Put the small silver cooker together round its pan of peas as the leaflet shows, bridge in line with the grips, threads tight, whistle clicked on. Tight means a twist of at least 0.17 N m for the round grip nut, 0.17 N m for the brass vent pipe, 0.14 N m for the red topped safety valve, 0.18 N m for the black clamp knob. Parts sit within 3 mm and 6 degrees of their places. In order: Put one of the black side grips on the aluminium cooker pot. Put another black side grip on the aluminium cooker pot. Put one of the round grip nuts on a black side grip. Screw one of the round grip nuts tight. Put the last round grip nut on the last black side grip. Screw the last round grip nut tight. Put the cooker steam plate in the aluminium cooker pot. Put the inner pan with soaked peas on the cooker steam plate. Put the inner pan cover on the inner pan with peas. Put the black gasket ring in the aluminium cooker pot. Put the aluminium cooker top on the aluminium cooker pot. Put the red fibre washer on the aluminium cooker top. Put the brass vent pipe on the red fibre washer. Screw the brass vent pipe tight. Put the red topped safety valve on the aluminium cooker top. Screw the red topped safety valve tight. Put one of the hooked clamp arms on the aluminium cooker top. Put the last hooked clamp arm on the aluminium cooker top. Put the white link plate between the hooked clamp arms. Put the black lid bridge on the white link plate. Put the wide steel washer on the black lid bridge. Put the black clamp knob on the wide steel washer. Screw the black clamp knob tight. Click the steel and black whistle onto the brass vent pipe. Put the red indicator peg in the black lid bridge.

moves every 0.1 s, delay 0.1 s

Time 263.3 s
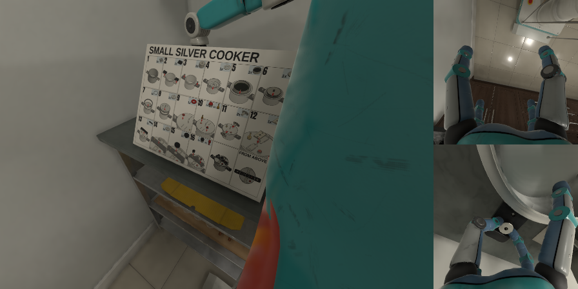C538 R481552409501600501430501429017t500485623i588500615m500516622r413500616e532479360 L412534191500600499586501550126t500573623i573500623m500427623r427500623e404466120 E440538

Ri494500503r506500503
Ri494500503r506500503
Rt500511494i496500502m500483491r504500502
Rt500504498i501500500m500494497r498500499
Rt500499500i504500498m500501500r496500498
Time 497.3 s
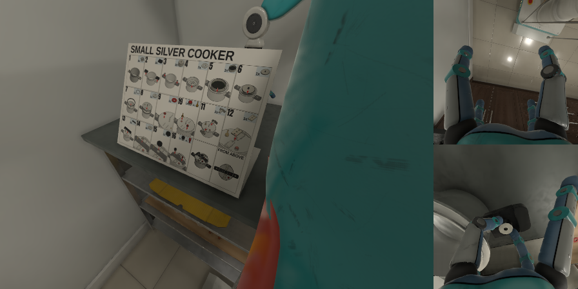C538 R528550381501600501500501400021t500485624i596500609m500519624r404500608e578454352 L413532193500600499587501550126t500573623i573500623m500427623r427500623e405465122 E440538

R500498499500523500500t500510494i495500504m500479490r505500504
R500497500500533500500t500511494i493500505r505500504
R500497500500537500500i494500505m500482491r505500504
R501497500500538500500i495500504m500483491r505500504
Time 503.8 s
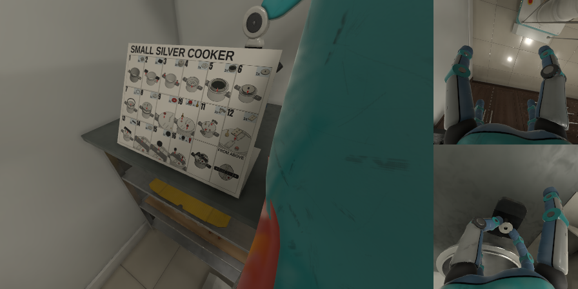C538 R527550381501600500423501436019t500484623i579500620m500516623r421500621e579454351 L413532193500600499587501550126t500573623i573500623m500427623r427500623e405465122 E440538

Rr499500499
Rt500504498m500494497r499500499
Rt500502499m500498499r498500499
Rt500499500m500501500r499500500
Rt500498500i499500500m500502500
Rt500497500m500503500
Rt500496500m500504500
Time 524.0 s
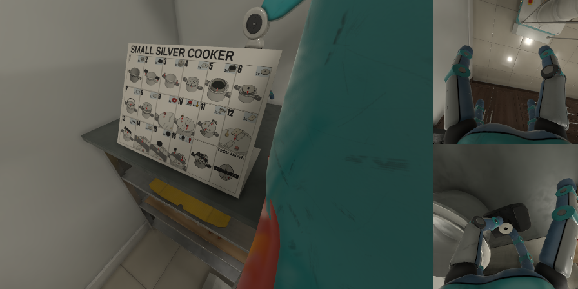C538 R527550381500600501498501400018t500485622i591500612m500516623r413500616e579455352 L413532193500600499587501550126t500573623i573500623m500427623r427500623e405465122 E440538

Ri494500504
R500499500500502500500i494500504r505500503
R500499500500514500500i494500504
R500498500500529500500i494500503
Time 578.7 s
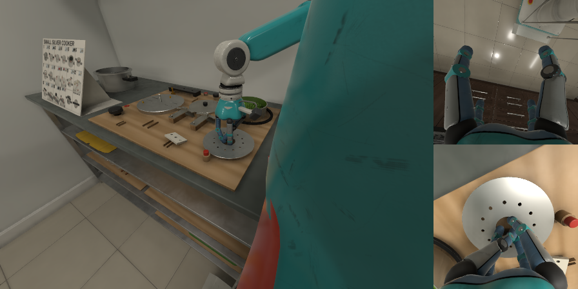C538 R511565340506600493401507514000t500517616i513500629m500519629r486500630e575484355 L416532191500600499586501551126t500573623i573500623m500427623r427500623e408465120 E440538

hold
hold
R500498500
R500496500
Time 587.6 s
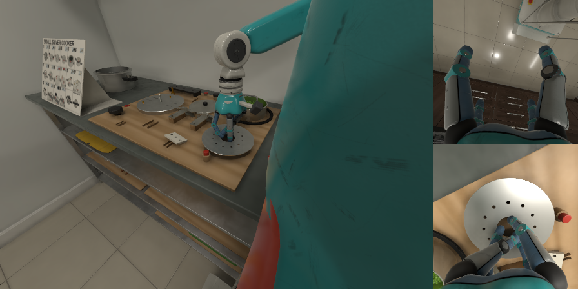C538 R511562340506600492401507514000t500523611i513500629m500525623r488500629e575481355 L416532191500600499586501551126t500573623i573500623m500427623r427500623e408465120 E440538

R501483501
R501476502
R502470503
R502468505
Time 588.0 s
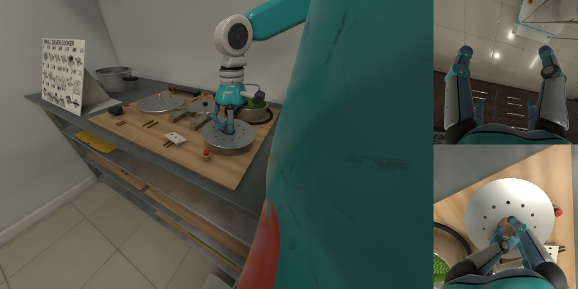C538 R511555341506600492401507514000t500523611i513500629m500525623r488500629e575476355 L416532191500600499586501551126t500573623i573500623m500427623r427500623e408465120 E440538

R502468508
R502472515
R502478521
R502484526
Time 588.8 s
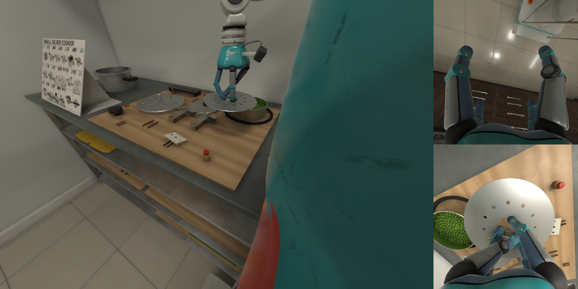C538 R513537360506600492401507514000t500523611i513500629m500525623r488500629e578458353 L416532191500600499586501551126t500573623i573500623m500427623r427500623e408465120 E440538

R504490528500499500500
R504491529
R504491530
R503490530501500500500
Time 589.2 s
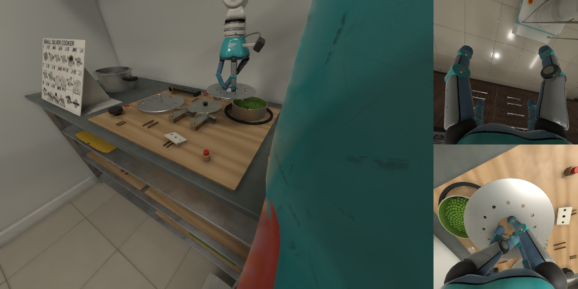C538 R514534371506600492401507513000t500523611i513500629m500525623r488500629e577457353 L416532191500600499586501551126t500573623i573500623m500427623r427500623e408465120 E440538

R502490530
R502490530
R503490529
R503491523
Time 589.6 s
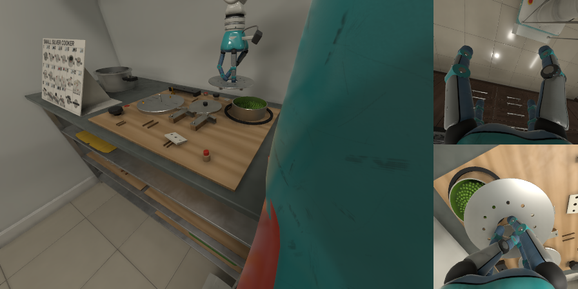C538 R515531384506600492401507513000t500523611i513500629m500525623r488500629e576461354 L416532191500600499586501551126t500573623i573500623m500427623r427500623e408465120 E440538

R502494516
R501496508
hold
R501498500500499500500
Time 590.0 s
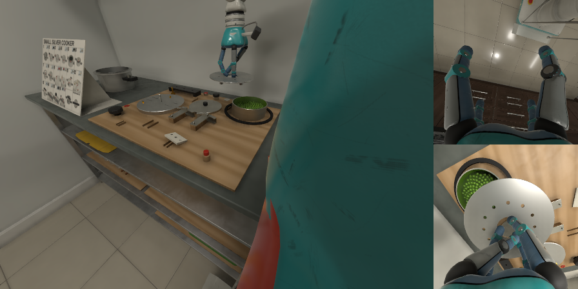C538 R516529390506600493401507513000t500523611i513500629m500525623r488500629e574464355 L416532191500600499586501551126t500573623i573500623m500427623r427500623e408465120 E440538

hold
R500498499
hold
hold
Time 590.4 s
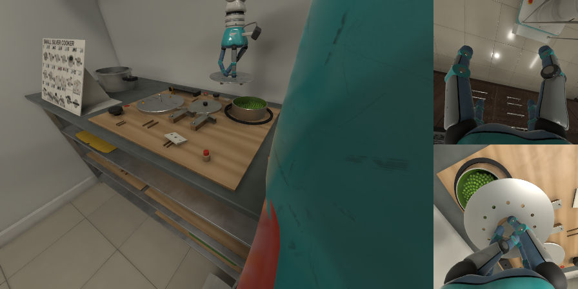C538 R516530390506600492401507512000t500523611i513500629m500525623r488500629e574464356 L416532191500600499586501551126t500573623i573500623m500427623r427500623e408465120 E440538

B501500500
B505500500
B511500500
B518500500
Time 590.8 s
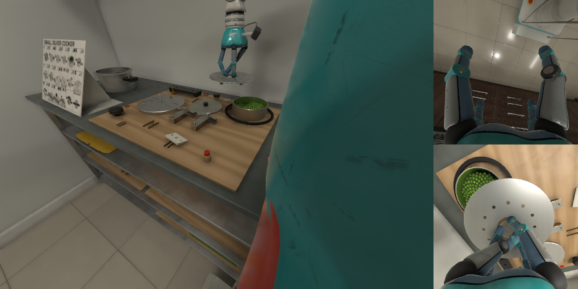C538 R515529390506600493401506512000t500523611i513500629m500525623r488500629e574464356 L415532191499600499586501551126t500573623i573500623m500427623r427500623e408465121 E440538

B523500500
B529500500
B535500499
B540500499
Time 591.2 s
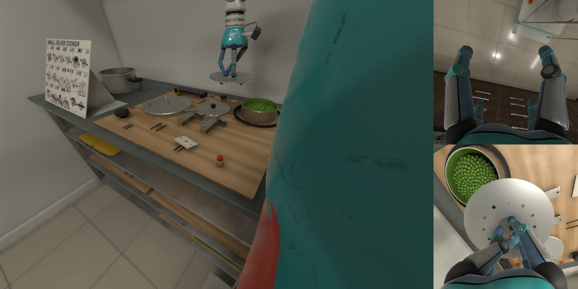C538 R513529390506600493401506513000t500523611i513500629m500525623r488500629e573463354 L411532192499600499587501550126t500573623i573500623m500427623r427500623e404464121 E440538

B545500499
B550500499
B554500499
B558500499
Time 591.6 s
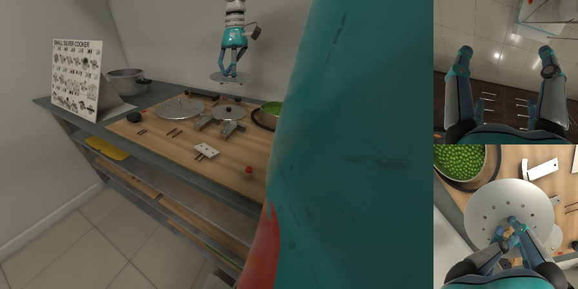C538 R513530393506600493401507513000t500523611i513500629m500525623r488500629e573464357 L412532195499600499586501550126t500573623i573500623m500427623r427500623e406465123 E440538

B562500498
B565500498
B568500498
B570499498
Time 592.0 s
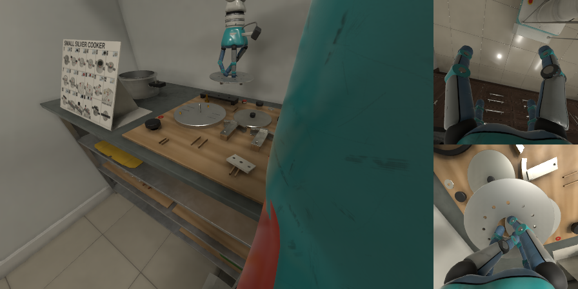C538 R513529392506600493401507513000t500523611i513500629m500525623r488500629e574463355 L412532194499600499587501550126t500573623i573500623m500427623r427500623e407464121 E440538

B571499498
B573499499
B574499500
B573499500
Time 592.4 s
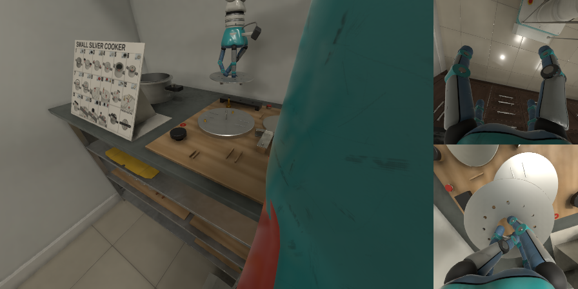C538 R510532393506600493401507512000t500523611i513500629m500525623r488500629e571466357 L410534194499600499586501551126t500573623i573500623m500427623r427500623e405467121 E440538

B573499501
B573499502
B571500502
B569500502
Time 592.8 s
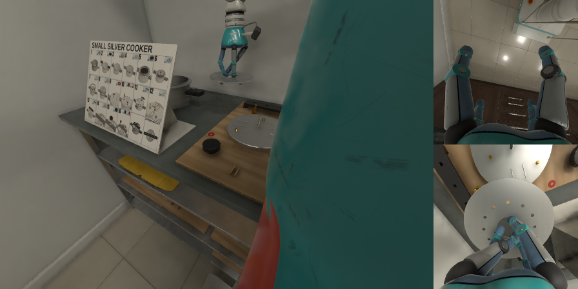C538 R512530393506600492401507513000t500523611i513500629m500525623r488500629e573464356 L410533195500600499587501550126t500573623i573500623m500427623r427500623e405465122 E440538

B566500502
B563500501
B561500501
B557500501
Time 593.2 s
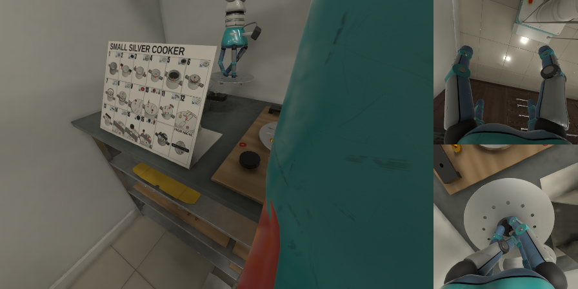C537 R510529392506600493401507511000t500523611i513500629m500525623r488500629e572463357 L413532192500600499586501551126t500573623i573500623m500427623r427500623e409464120 E440538

B552500501
B548500501
B543500501
B538500501
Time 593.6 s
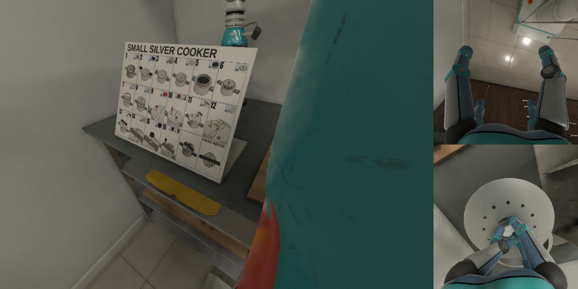C538 R509530394506600492401507511000t500523611i513500629m500525623r488500629e568464360 L411533194500600499586501551126t500573623i573500623m500427623r427500623e404465123 E440538

B533500501
B527500501
B521500500
R502497499 B515500500
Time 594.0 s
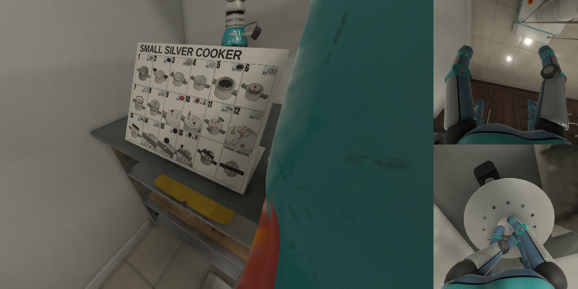C538 R514530392506600492401507512000t500523611i513500629m500525623r488500629e574464357 L414532193500600499586501551126t500573623i573500623m500427623r427500623e408465122 E440538

B508500500
hold
hold
hold
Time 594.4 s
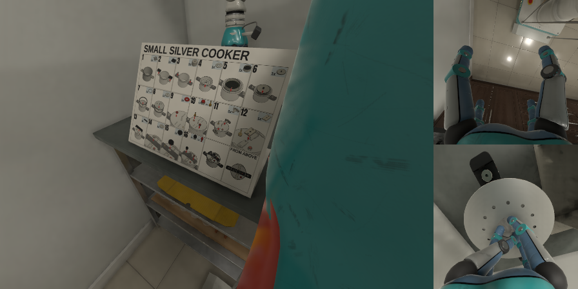C539 R515529390506600492401507513000t500523611i513500629m500525623r488500629e573463354 L413532191500600499587501550126t500573623i573500623m500427623r427500623e405464121 E440538

hold
hold
hold
hold
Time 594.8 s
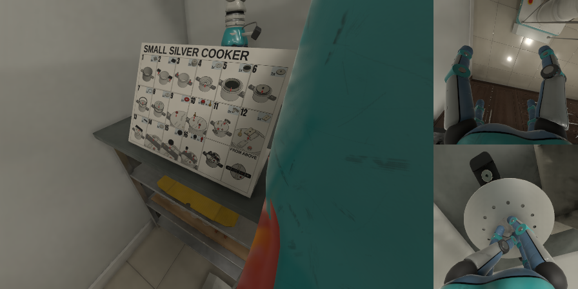C539 R515529390506600492401507513000t500523611i513500629m500525623r488500629e573463354 L413532191500600499587501550126t500573623i573500623m500427623r427500623e405464121 E440538

R500499501
R498501503
R497501503
R497501503
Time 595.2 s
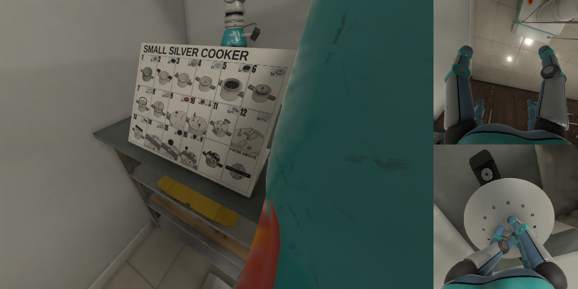C539 R514530391506600492401507513000t500523611i513500629m500525623r488500629e572464355 L413532192500600499587501550126t500573623i573500623m500427623r427500623e404464121 E440538

R498501503499500499500
R497501503
R496501503
R497501503
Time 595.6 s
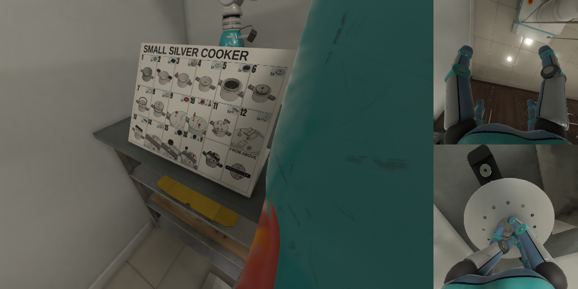C539 R513531392507599491401508513000t500523611i513500629m500525623r488500629e570467356 L413532192500600499587501550126t500573623i573500623m500427623r427500623e404464121 E440538

R497500503
R497500503
R496501503
R496501502
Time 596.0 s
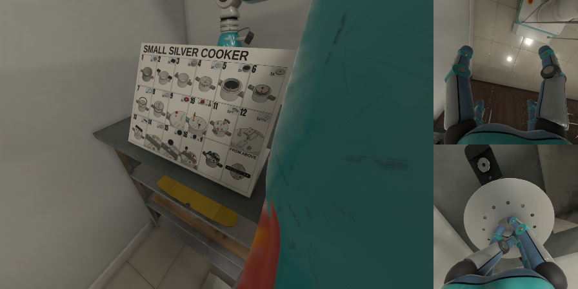C539 R511532394507599491401508513000t500523611i513500629m500525623r488500629e568470357 L413532192500600499587501550126t500573623i573500623m500427623r427500623e404464121 E440538

R497501502499500500500
R498502503
R497503502
R497502502500500499500
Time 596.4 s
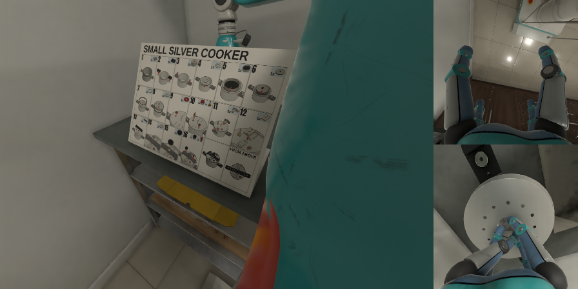C539 R509534395507599490401508513000t500523611i513500629m500525623r488500629e566472357 L413532192500600499587501550126t500573623i573500623m500427623r427500623e404464121 E440538

R497501503
R497502503
R497503502
R498502501
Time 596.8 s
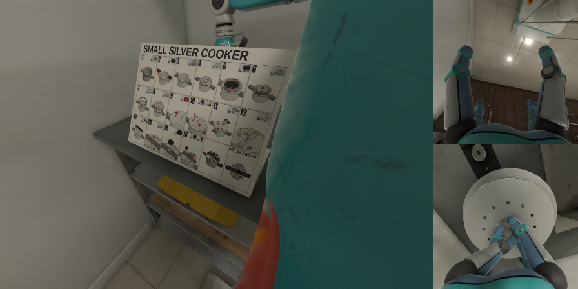C539 R508536396508599490401509513000t500523611i513500629m500525623r488500629e563475358 L413532192500600499587501550126t500573623i573500623m500427623r427500623e405464121 E440538

R498502501
R498502501
R499501501
hold
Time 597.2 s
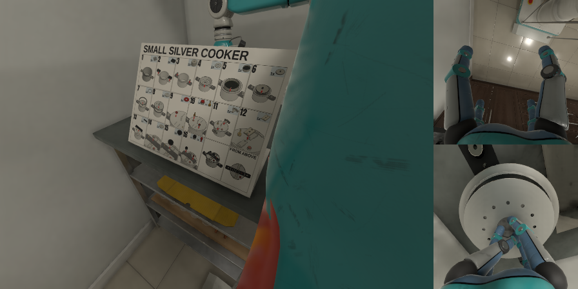C539 R507537397508599490401509513000t500523611i513500629m500525623r488500629e562476358 L413532192500600499587501550126t500573623i573500623m500427623r427500623e404464121 E440538

hold
hold
R500499499
R500502500
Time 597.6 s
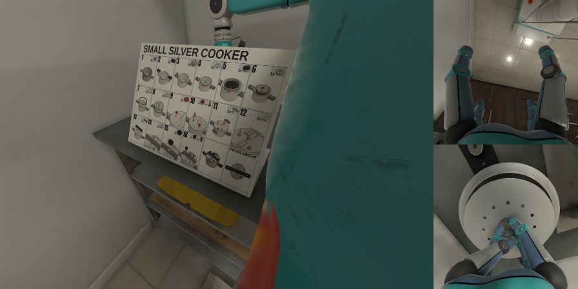C539 R507538397508599490401509513000t500523611i513500629m500525623r488500629e562476358 L413532192500600499587501550126t500573623i573500623m500427623r427500623e404464121 E440538

R500504500
R500504499
R500504499
R500504500
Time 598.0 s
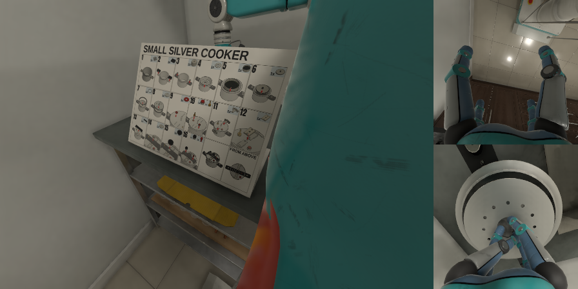C539 R507540397508599490401509513000t500523611i513500629m500525623r488500629e561477358 L413532191500600499587501550126t500573623i573500623m500427623r427500623e404464121 E440538

R500504500
R500504500
R501503500
R501503500
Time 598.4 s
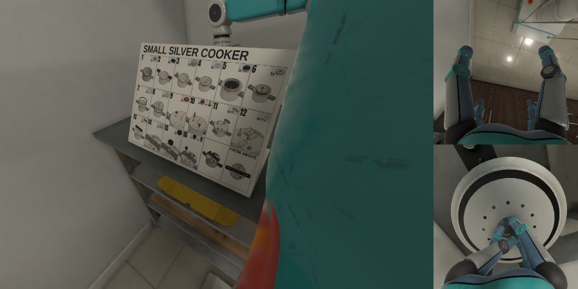C539 R506543397508599490401509513000t500523611i513500629m500525623r488500629e561479358 L413532191500600499587501550126t500573623i573500623m500427623r427500623e404464121 E440538

R500503500
R500503500
R500503499
R501504499
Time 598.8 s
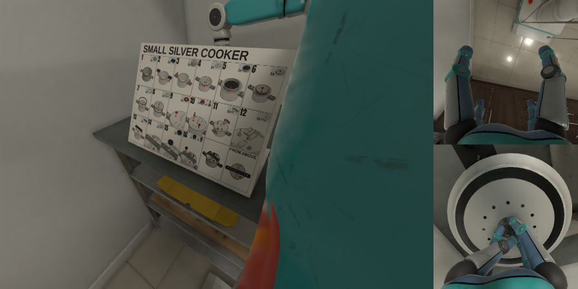C539 R506545397508599490401509513000t500523611i513500629m500525623r488500629e560480358 L413532191500600499587501550126t500573623i573500623m500427623r427500623e404464121 E440538

R501504499
R501503499
R500503500
R500503500
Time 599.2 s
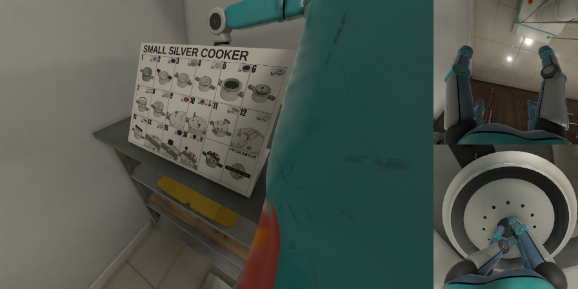C539 R506547397508599490401509513000t500523611i513500629m500525623r488500629e560481358 L413532191500600499587501550126t500573623i573500623m500427623r427500623e404464121 E440538

R500503499
R501503499
R501504499
R501504500
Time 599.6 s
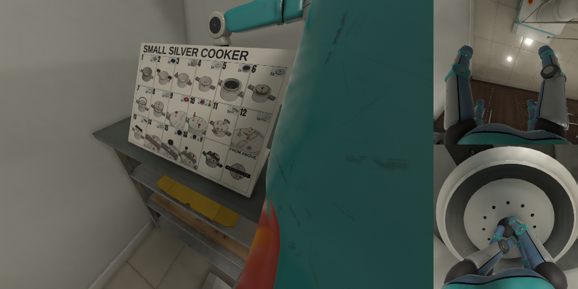C539 R506550397508599490401509513000t500523611i513500629m500525623r488500629e560483358 L413532191500600499587501550126t500573623i573500623m500427623r427500623e404464121 E440538

R501504500
R500504500
R500504499
R500503499
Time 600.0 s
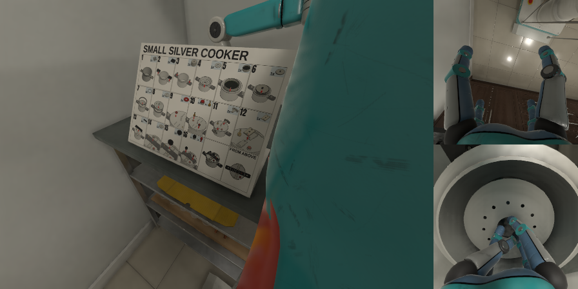C539 R506553397508599490401509513000t500523611i513500629m500525623r488500629e559484358 L413532191500600499587501550126t500573623i573500623m500427623r427500623e404464121 E440538

R501503500
R501503500
R501503500
R500503500
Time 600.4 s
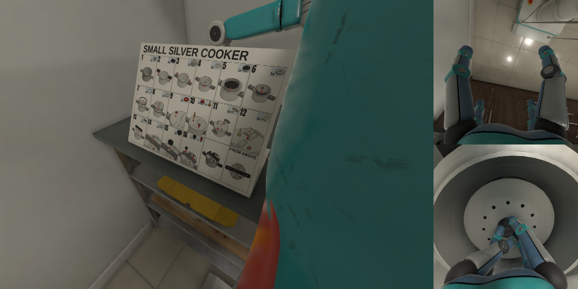C539 R506555397508599490401509513000t500523611i513500629m500525623r488500629e559485358 L413532191500600499587501550126t500573623i573500623m500427623r427500623e404464121 E440538

R500503499
R500503499
R501503500
R501503500
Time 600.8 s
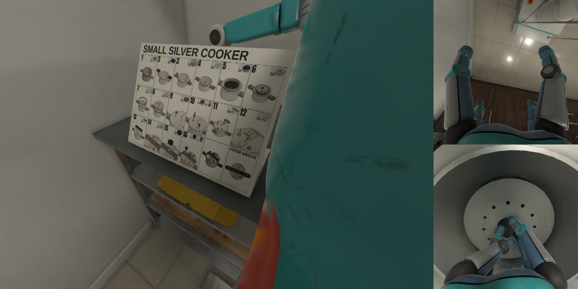C539 R506557397508599490401509513000t500523611i513500629m500525623r488500629e559487358 L413532191500600499587501550126t500573623i573500623m500427623r427500623e404464121 E440538

R501504500
R501504500
R500503500
R500503500
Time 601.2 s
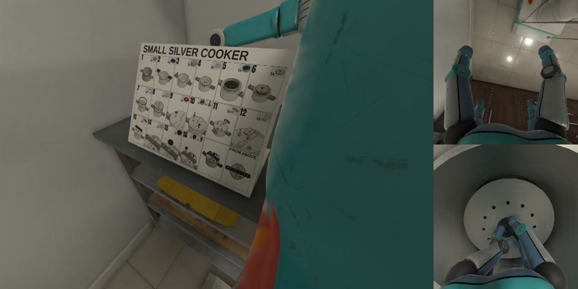C539 R507560397508599490401509513000t500523611i513500629m500525623r488500629e558488357 L413532191500600499587501550126t500573623i573500623m500427623r427500623e404464121 E440538

R500503500
R501503500
R501502500
hold
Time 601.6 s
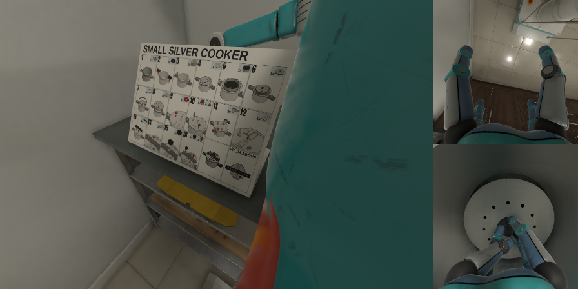C539 R507562397508599490401509513000t500523611i513500629m500525623r488500629e557489357 L413532191500600499587501550126t500573623i573500623m500427623r427500623e404464121 E440538

hold
hold
hold
hold
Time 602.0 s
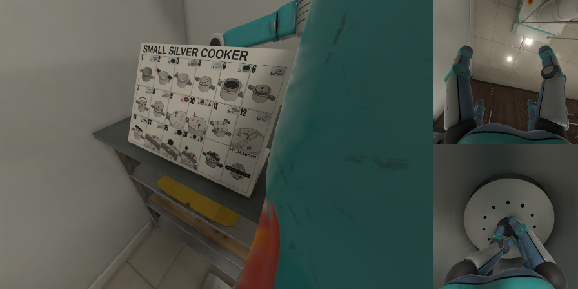C539 R507562397508599490401509513000t500523611i513500629m500525623r488500629e557490357 L413532191500600499587501550126t500573623i573500623m500427623r427500623e404464121 E440538

R499497499
hold
hold
R501498500
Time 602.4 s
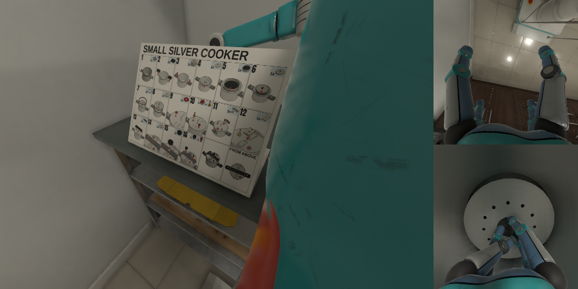C539 R506562397508599490401509513000t500523611i513500629m500525623r488500629e557490357 L413532191500600499587501550126t500573623i573500623m500427623r427500623e404464121 E440538

hold
R500499500
R500501500
R499502499
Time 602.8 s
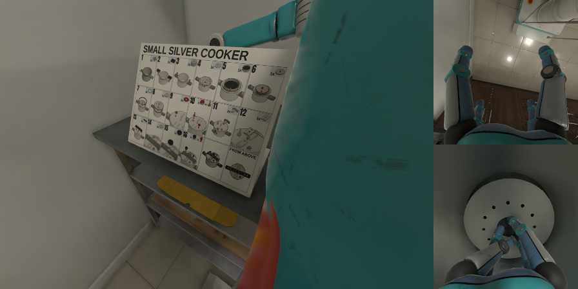C539 R506562397508599490401509513000t500523611i513500629m500525623r488500629e557490357 L413532191500600499587501550126t500573623i573500623m500427623r427500623e404464121 E440538

R500503499 L501499499
R500502499
hold
R501499500
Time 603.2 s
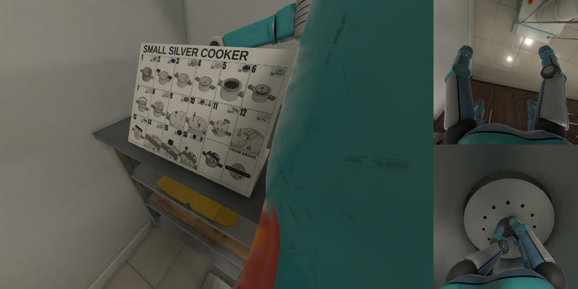C539 R506564397508599490401509513000t500523611i513500629m500525623r488500629e557491357 L413532191500600499587501550126t500573623i573500623m500427623r427500623e405464121 E440538

R501499500
hold
R500499500
R500500500
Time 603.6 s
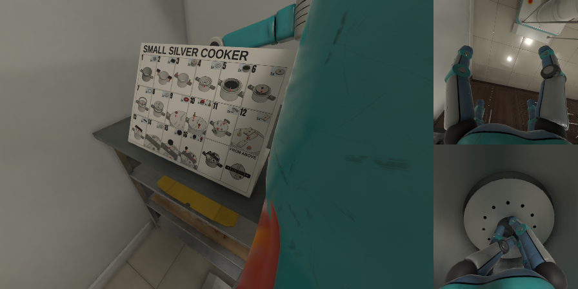C539 R506565397508599490401509513000t500523611i513500629m500525623r488500629e556491357 L413532191500600499587501550126t500573623i573500623m500427623r427500623e405464121 E440538

hold
R500499500
hold
R500499499
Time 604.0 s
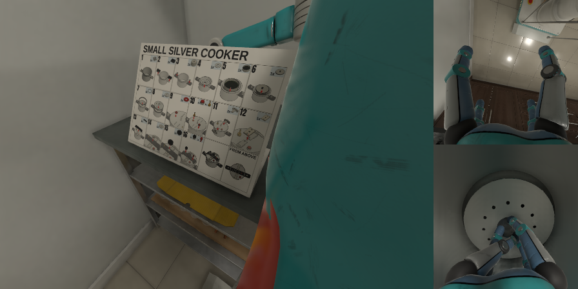C539 R506565397508599490401509513000t500523611i513500629m500525623r488500629e556491357 L413532191500600499587501550126t500573623i573500623m500427623r427500623e405464121 E440538

R500500499
R501500499
R501498500
hold
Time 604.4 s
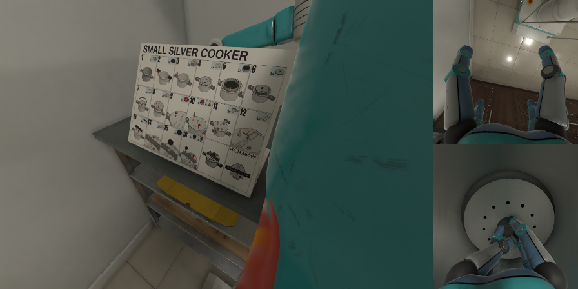C539 R506566397507599491401509513000t500523611i513500629m500525623r488500629e556492357 L413532191500600499587501550126t500573623i573500623m500427623r427500623e405464121 E440538

hold
R500498499
hold
hold
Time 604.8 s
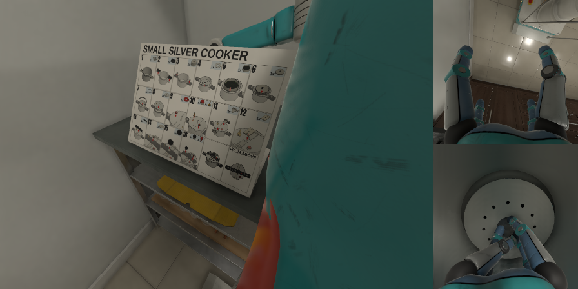C539 R506566397507599490401509513000t500523611i513500629m500525623r488500629e556492357 L413532191500600499587501550126t500573623i573500623m500427623r427500623e405464121 E440538

hold
hold
hold
hold
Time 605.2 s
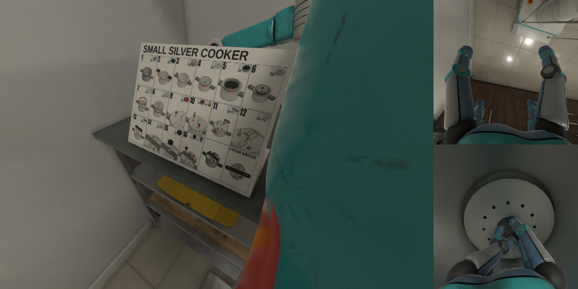C539 R506566397508599490401509513000t500523611i513500629m500525623r488500629e556492357 L413532191500600499587501550126t500573623i573500623m500427623r427500623e405464121 E440538

hold
R501498499
R502498499
hold
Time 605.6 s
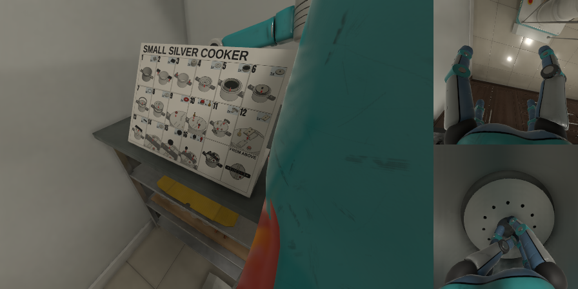C539 R506566397507599490401509513000t500523611i513500629m500525623r488500629e556492357 L413532191500600499587501550126t500573623i573500623m500427623r427500623e405464121 E440538

hold
hold
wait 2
R502498499
hold
